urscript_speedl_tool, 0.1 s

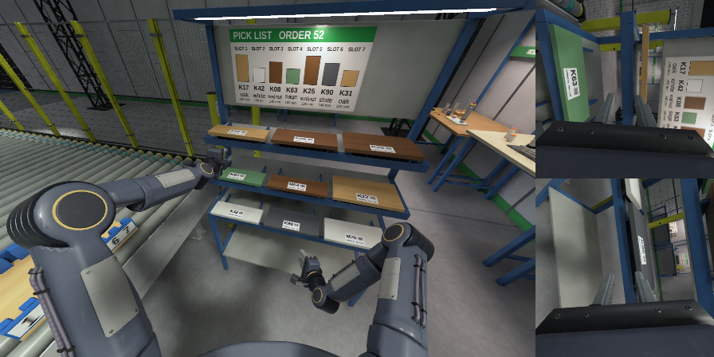R 154 774 431, -17 40 90, 16 -89 43, 34. L -189 386 671, 12 22 97, 16 -97 20, 34. Base. Head 0 37. Camera 836, 0 61 80, 100 0 0

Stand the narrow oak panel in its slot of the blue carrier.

speedl(in_tool([0.078, -0.023, 0.112, -0.61, 0.08, -0.36]), a=5) # right
rq_move(176) # right
speedl(in_tool([0.012, 0.045, 0.089, -0.29, 0.40, -0.26]), a=5) # left
rq_move(175) # left
set_base([0.000, 0.000, 0.00])
set_head([0.00, 0.00])
